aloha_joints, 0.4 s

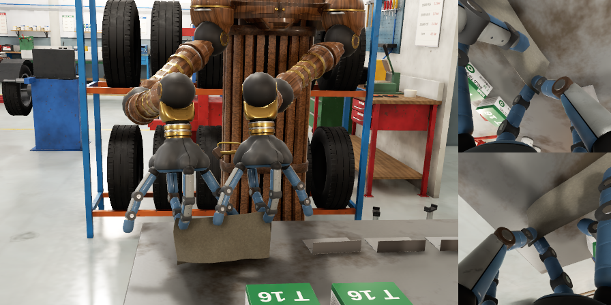R joints 39 61 -61 73 49 -91 0, 883 -342 983, 26 4 -97, 90 34 26, 0, tips 0 -8 179, 126 0 173, 1 9 178, -115 0 177. L joints -49 64 47 52 -48 -88 32, 851 -154 984, 26 4 -97, -90 -34 -26, 0, tips 0 6 179, 116 0 177, 0 -10 179, -116 0 177. Torso joints 392. Camera 1850 -329 1371, -97 9 -24, 8 100 2
[-0.848, 1.121, 0.824, 0.916, -0.837, -1.541, 0.554, 0.00, 0.000, 0.006, 0.179, 0.116, 0.000, 0.177, 0.000, -0.010, 0.179, -0.116, 0.000, 0.177, 0.681, 1.069, -1.059, 1.279, 0.859, -1.584, 0.006, 0.00, 0.000, -0.008, 0.179, 0.126, 0.000, 0.173, 0.001, 0.009, 0.178, -0.115, 0.000, 0.177, 0.392]

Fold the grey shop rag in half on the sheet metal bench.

[-0.848, 1.121, 0.824, 0.916, -0.837, -1.541, 0.554, 0.00, 0.000, -0.024, 0.156, 0.116, 0.000, 0.177, 0.000, 0.032, 0.144, -0.116, 0.000, 0.177, 0.681, 1.069, -1.059, 1.279, 0.859, -1.584, 0.006, 0.00, 0.000, 0.021, 0.157, 0.129, 0.000, 0.171, 0.000, -0.032, 0.145, -0.115, 0.000, 0.178, 0.392]
